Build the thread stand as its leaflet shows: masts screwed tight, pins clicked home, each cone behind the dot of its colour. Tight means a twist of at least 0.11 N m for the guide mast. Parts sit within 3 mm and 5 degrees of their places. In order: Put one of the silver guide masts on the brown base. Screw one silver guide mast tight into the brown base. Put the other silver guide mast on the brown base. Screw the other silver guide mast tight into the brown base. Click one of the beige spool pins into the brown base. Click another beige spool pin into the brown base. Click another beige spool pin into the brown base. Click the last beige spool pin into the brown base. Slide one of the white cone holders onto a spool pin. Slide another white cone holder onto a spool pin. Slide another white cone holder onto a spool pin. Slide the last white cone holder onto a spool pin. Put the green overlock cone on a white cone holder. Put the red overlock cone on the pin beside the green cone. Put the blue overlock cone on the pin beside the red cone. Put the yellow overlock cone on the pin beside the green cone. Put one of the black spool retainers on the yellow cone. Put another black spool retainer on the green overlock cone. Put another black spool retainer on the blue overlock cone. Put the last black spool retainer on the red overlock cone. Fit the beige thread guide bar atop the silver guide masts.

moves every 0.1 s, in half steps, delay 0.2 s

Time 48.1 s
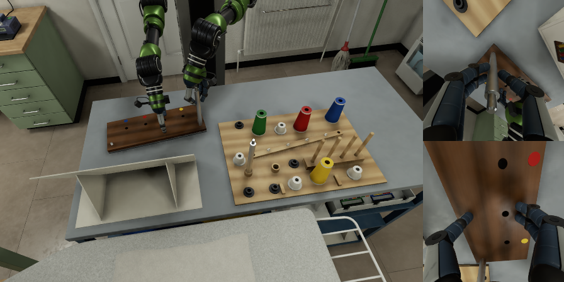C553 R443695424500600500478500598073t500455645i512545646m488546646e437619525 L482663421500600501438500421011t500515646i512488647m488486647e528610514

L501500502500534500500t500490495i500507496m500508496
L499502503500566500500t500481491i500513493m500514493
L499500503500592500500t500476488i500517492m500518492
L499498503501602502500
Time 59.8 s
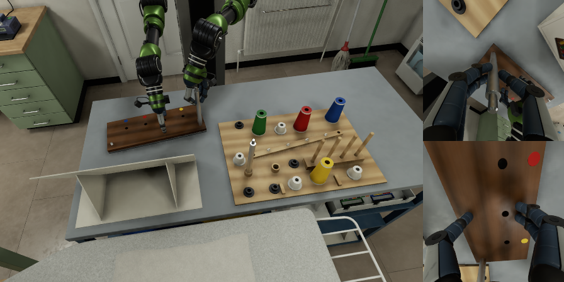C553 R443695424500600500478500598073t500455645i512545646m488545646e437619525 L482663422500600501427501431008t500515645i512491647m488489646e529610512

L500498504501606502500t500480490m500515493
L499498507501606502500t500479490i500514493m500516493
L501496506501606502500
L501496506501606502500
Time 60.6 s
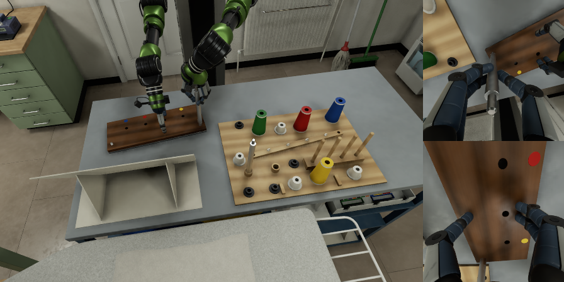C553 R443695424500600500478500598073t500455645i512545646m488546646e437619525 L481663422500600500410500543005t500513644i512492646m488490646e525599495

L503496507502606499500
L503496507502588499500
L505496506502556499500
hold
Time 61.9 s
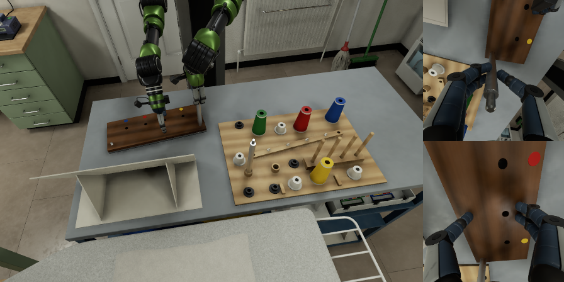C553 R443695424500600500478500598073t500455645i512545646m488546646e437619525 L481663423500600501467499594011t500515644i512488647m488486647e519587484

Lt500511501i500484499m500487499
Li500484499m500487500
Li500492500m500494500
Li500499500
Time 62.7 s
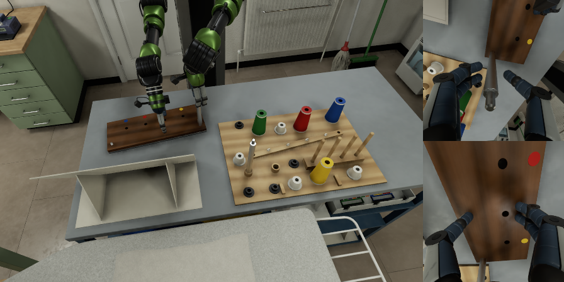C553 R443695424500600500478500598073t500455645i512545646m488546646e437619525 L482663422501600500450500587036t500527645i512473647m488473646e520588485

L500498500498378501500
L500498500500376500500
L500498500500376500500
L500500500501376502500
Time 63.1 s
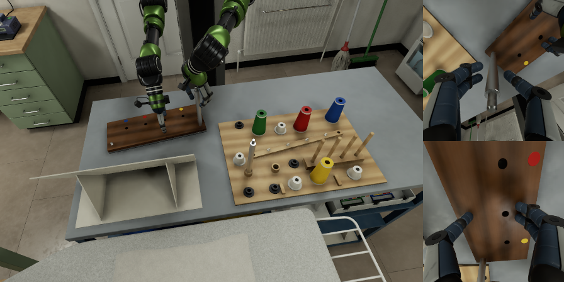C553 R443695424500600500478500598073t500455645i512545646m488545646e437619525 L482663422501600500410501543036t500527645i512474647m488474646e526599496

L500500500498376501500
L500500500498378501500
L500498500498378501500
L502498499498378501500
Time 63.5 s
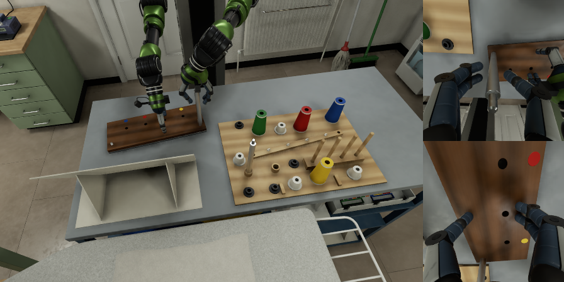C553 R443695424500600500478500598073t500455645i512545646m488545646e437619525 L482663422501600501404501474036t500527645i512474647m488474646e529607507

L500496500498398501500
L500498500498436501500
L500498500498470501500
hold
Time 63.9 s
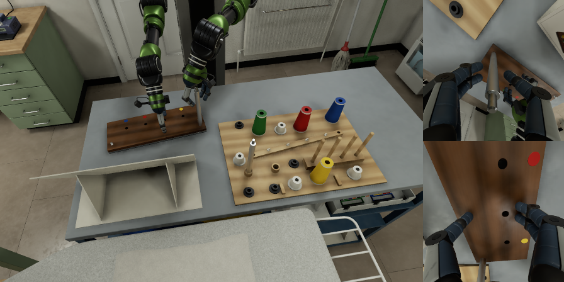C553 R443695424500600500478500598073t500455645i512545646m488545646e437619525 L482663421500600501435501424036t500527645i512474647m488474646e528610513

Lt500495500i500505500m500504500
hold
Li500505500m500504500
Lt500496500i500505500m500504500
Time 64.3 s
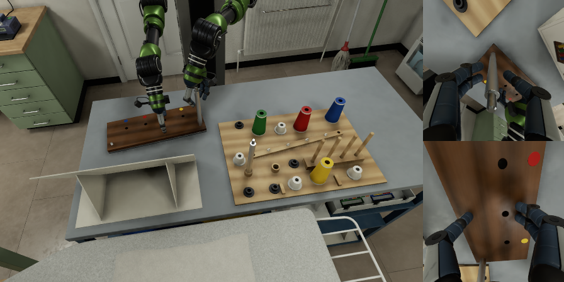C553 R443695424500600500478500598073t500455645i512545646m488545646e437619525 L482663421499600501438500421030t500523645i512477647m488476646e528610514

Lt500496500i500505500m500504500
Lt500496500i500505500m500504500
Lt500496500i500505500m500504500
Lt500496500i500505500m500504500
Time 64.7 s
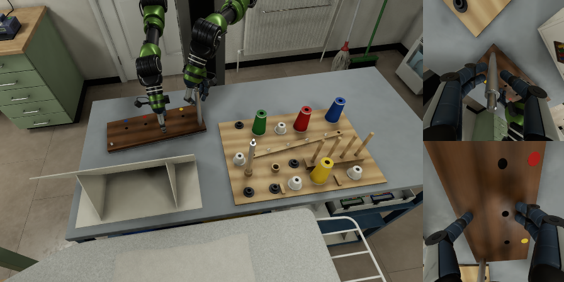C553 R443695424500600500478500598073t500455645i512545646m488545646e437619525 L482663421500600501438500421020t500519645i512482647m488480646e528610514

Lt500496500i500505500m500504500
Lt500496500i500505500m500504500
Lt500501500i500506500m500504500
Lt500501500i500506500m500504500
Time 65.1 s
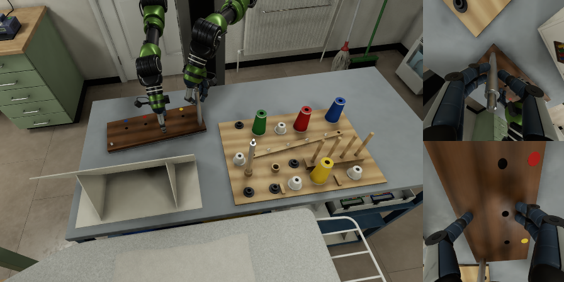C553 R443695424500600500478500598073t500455645i512545646m488545646e437619525 L482663421500600501438500421011t500515646i512488647m488485646e528610514

L499500503500518500500t500496498i500503498m500502499
L500500504500550500500t500486495i500508496m500507497
L499500503500582500500t500478490i500513493m500513494
L500500504500600500500t500483493i500511495m500510496
L498498505500606500500t500482492i500511495m500511496
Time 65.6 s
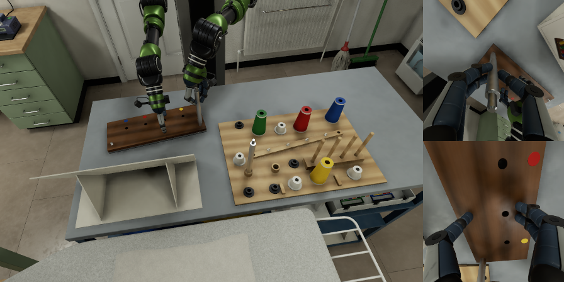C553 R443695424500600500478500598073t500455645i512545646m488546646e437619525 L482663421500600501423501436007t500513645i512492646m488488646e529609512

L501498506501606502500t500481490i500513494m500513494
L501498506501606502500t500479489i500515493m500515493
L502498508501606502500
L502498508501608502500
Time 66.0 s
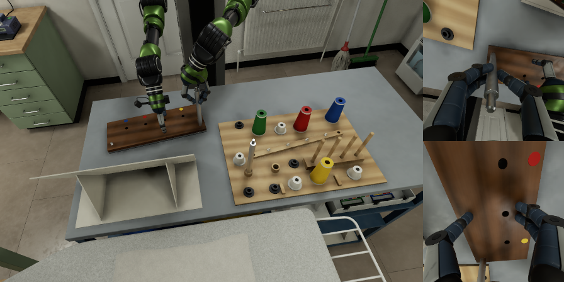C553 R443695424500600500478500598073t500455645i512545646m488546646e437619525 L481663421501600500400501491005t500513644i512492646m488488645e528606504

L503498507503608501500i500514493
L503498507503608501500
L503498507502606499500
L505498506502606499500
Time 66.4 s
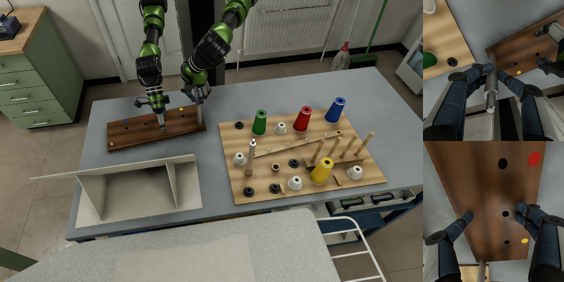C553 R443695424500600500478500598073t500455645i512545646m488546646e437619525 L481663422500600499410500543005t500512644i512492646m488488645e525598494

L505500506502606499500
L507498506502588499500t500489495i500507497m500508497
L507498506502556499500t500501500i500500501m500501500
Lt500502500i500499500m500499500
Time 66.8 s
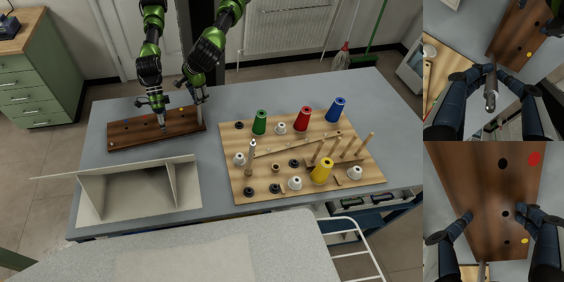C553 R443695424500600500478500598073t500455645i512545646m488546646e437619525 L481663422500600499450501587005t500512644i512492646m488488645e520589486

L504500505502508499500t500503500i500498500m500497500
L504500505t500503500i500497499m500496500
Lt500508500i500488500m500491500
Lt500510501i500482500m500486500
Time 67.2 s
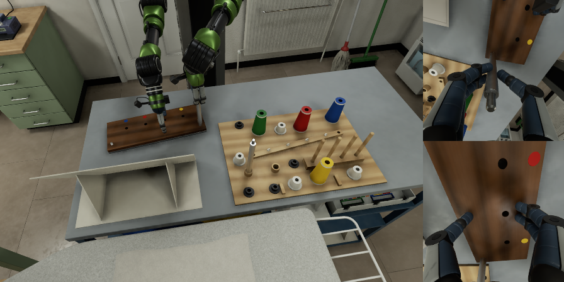C553 R443695424500600500478500598073t500455645i512545646m488546646e437619525 L481663422500600500467500594010t500515644i512490646m488485646e519587484

Lt500509501i500481500m500490501
Li500491501m500495501
Li500499500
L501500502500478500500m500501500
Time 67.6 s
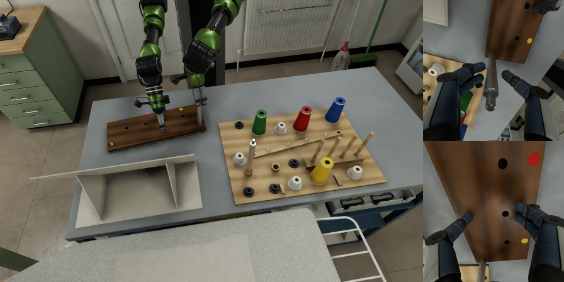C553 R443695424500600500478500598073t500455645i512545646m488546646e437619525 L482663422500600500466500594036t500526645i512471646m488473647e519587484

L501500502500440500500t500501500i500502500
L501500502500406500500
L500498500500384500500
L500498500500378500500
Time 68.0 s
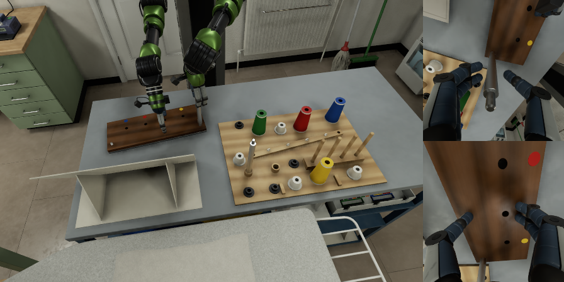C553 R443695424500600500478500598073t500455645i512545646m488546646e437619525 L482663422500600500450500587036t500527645i512473646m488474647e521591487

L500498500500376500500
L498498501498376501500
L498498501498376501500
L500500500498378501500
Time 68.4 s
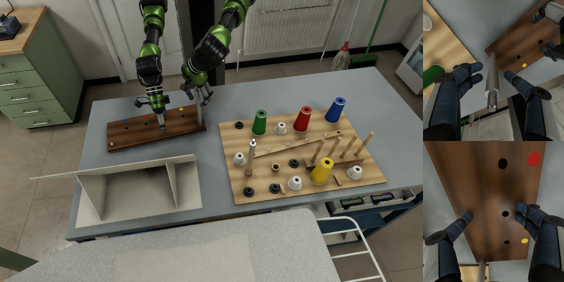C553 R443695424500600500478500598073t500455645i512545646m488546646e437619525 L482663422501600501406501535036t500527645i512474646m488474647e527602498

L502500499498378501500
L502500499498378501500
L502498499498376501500
L500498500498398501500
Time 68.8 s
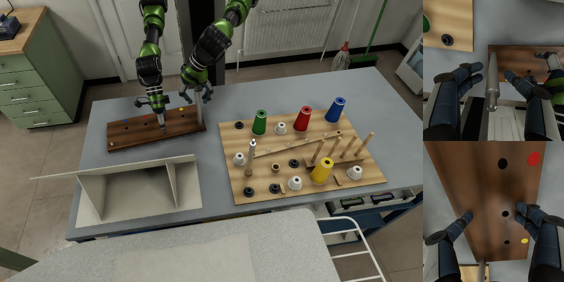C553 R443695424500600500478500598073t500455645i512545646m488545646e437619525 L482663422501600501406501465036t500527645i512474646m488474647e529608509

L500498500498436501500
hold
hold
Lt500495500i500505500m500505500
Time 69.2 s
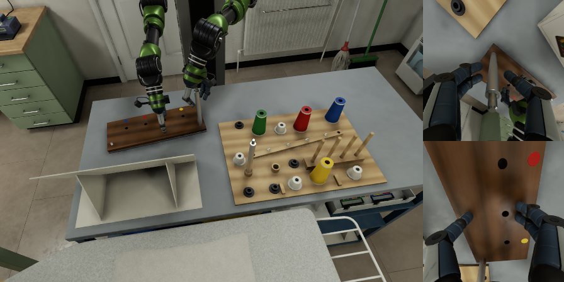C553 R443695424500600500478500598073t500455645i512545646m488545646e437619525 L482663422500600501437500423036t500527645i512474646m488474647e528610514

hold
Lt500495500i500505500m500505500
Lt500495500i500505500m500505500
Lt500495500i500505500m500505500
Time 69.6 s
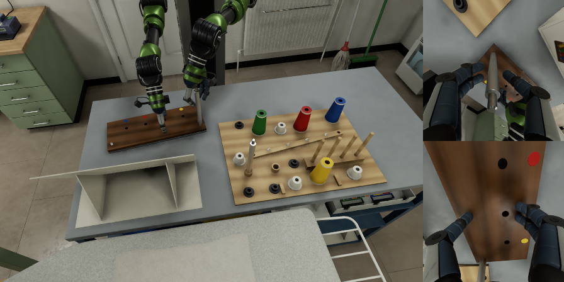C553 R443695424500600500478500598073t500455645i512545646m488545646e437619525 L482663421500600501438500422028t500523645i512477646m488478647e528610514

Lt500495500i500505500m500505500
Lt500495500i500505500m500505500
Lt500495500i500505500m500505500
Lt500495500i500505500m500505500
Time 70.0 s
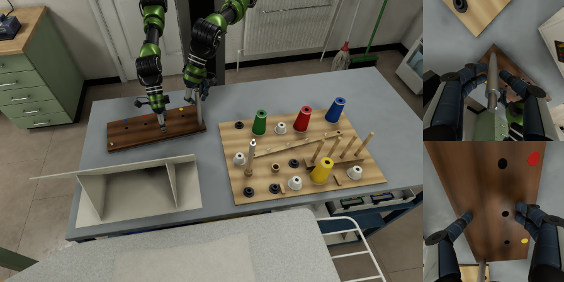C553 R443695424500600500478500598073t500455645i512545646m488545646e437619525 L482663422500600501438500422017t500517645i512483646m488483647e528610514

L501500502500498500500t500501500i500505500m500505500
Lt500501500i500505500m500502500
Li500505500m500500499
L501500502500518500500t500497499i500501500m500502499
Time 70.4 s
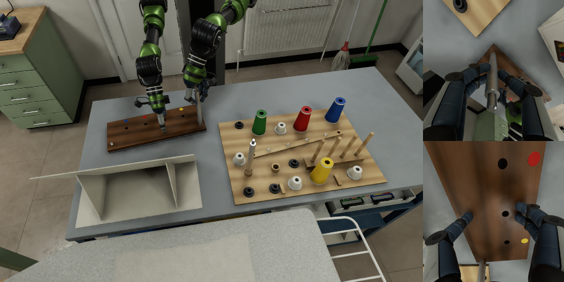C553 R443695424500600500478500598073t500455645i512545646m488545646e437619525 L482663421500600501438500421011t500516646i512488647m488487647e528610514

L501500502500550500500t500489496i500506497m500508497
L499500503500582500500t500482492i500511495m500513495
L499500503500600500500i500512494m500513495
L499498503501606502500t500481491i500512494m500513494
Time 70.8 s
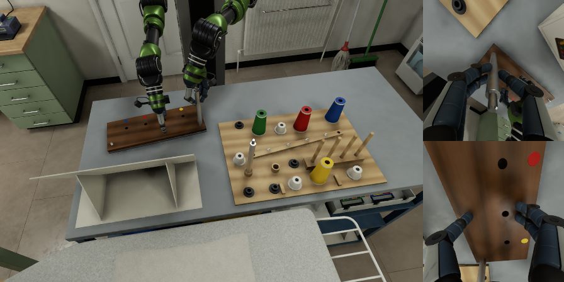C553 R443695424500600500478500598073t500455645i512545646m488545646e437619525 L482663422500600501427501431008t500515646i512490646m488489646e529610512

L500498504501606502500t500480490i500514493m500515493
L500498504501606502500t500478489i500515493m500517493
L501496506501606502500
L501496506501606502500
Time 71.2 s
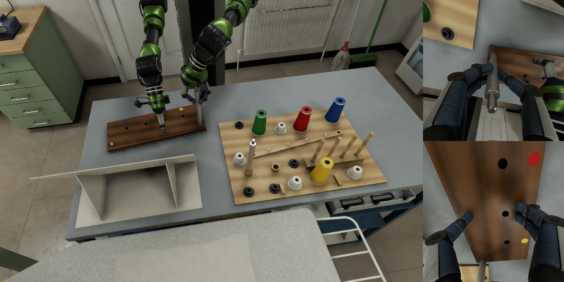C553 R443695424500600500478500598073t500455645i512545646m488546646e437619525 L482663422501600500400501491006t500514645i512491646m488490646e528606504

L501496506501606502500
L503496507501606502500
L503498507503606501500
L503498507502606499500
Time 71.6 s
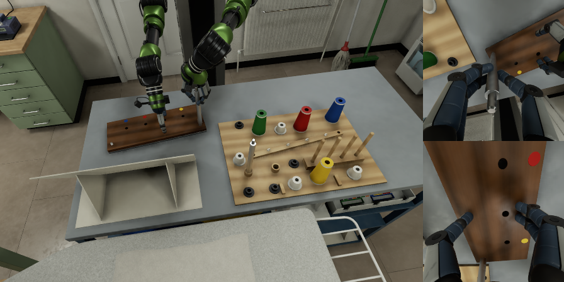C553 R443695424500600500478500598073t500455645i512545646m488546646e437619525 L482663422500600499413501550006t500513645i512491646m488490646e525599495

L503498507502606499500
L505496506502588499500
L505496506502556499500
hold
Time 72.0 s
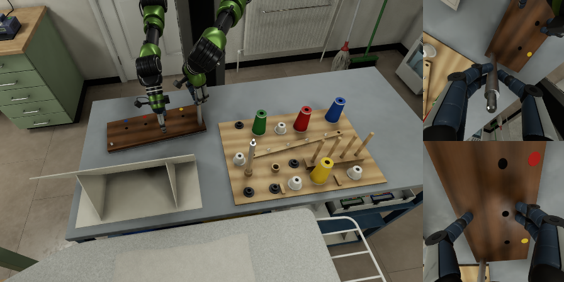C553 R443695424500600500478500598073t500455645i512545646m488546646e437619525 L481663422500600499451500587005t500513645i512491646m488490646e520589486

hold
hold
hold
Lt500489495i500508496m500509496
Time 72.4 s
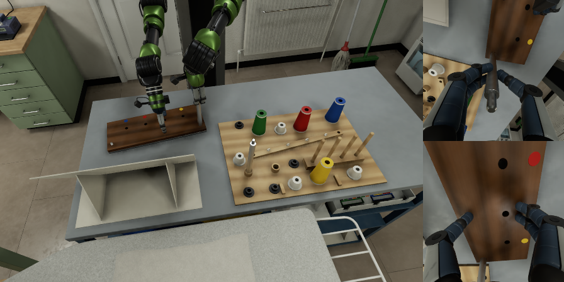C553 R443695424500600500478500598073t500455645i512545646m488546646e437619525 L481663422500600500466500594005t500513644i512491646m488489646e519587484

Lt500501500i500501500m500501500
L504498505t500502500i500499500m500499500
Lt500503500i500498500m500498500
Lt500503500i500497499m500497499
Lt500508500i500491499m500491499
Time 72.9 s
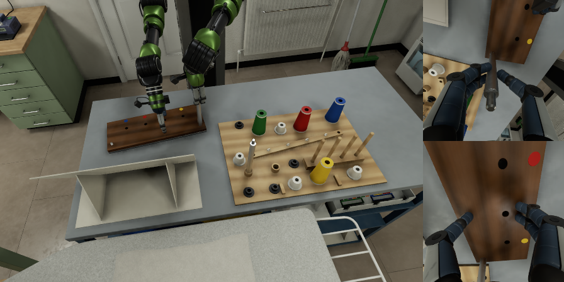C553 R443695424500600500478500598073t500455645i512545646m488546646e437619525 L481663422500600500467500594011t500515645i512487647m488486647e519587484

Lt500511500i500485499m500485499
Lt500509501i500485500m500488500
Li500492500m500494500
Li500499501
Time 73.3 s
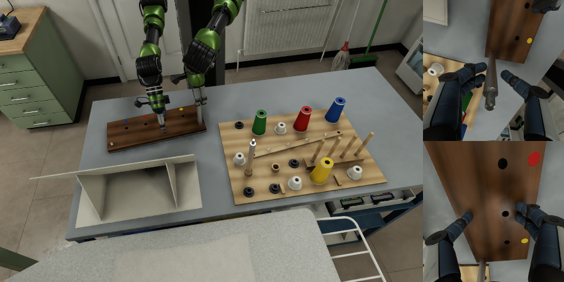C553 R443695424500600500478500598073t500455645i512545646m488546646e437619525 L482663423500600500466500594033t500525645i512475646m488475646e519587484

L500498500500478500500t500501500
L500500500500442500500
L500500500500406500500i500501500
L500500500500386500500
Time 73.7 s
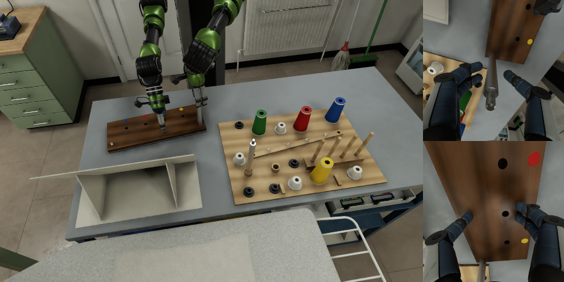C553 R443695424500600500478500598073t500455645i512545646m488546646e437619525 L482663422501600500450500587036t500527645i512474647m488473646e520589485

L500498500500378500500
L500498500498376501500
L498500501498376501500
L500500500498376501500
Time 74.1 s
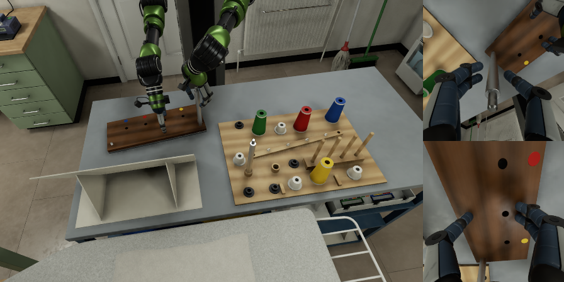C553 R443695424500600500478500598073t500455645i512545646m488546646e437619525 L482663422501600501410501543036t500527645i512474647m488473646e526599495

L500498500499376503500
L500498500498376501500
L500498500498376501500
L500498500498378501500
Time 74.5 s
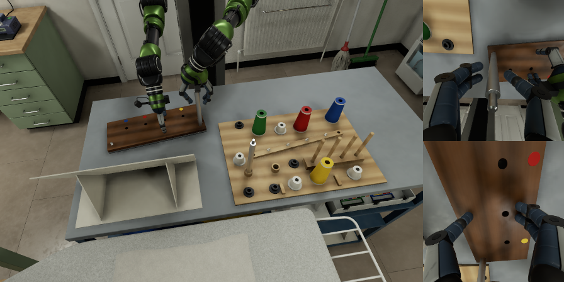C553 R443695424500600500478500598073t500455645i512545646m488546646e437619525 L482663422501600501404501473036t500527645i512474647m488473646e529607507

L500498500498398501500
L500498500498436501500
hold
hold
